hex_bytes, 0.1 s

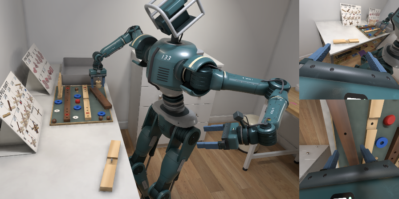R -298 699 1571, 0 100 0, -88 0 -47, 66. L 248 494 736, -86 37 36, 39 0 92, 110. Base. Camera 796, 4 44 90, 100 -10 0

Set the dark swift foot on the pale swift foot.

8107F482E8137FF7E0666800800800800800800000800800800
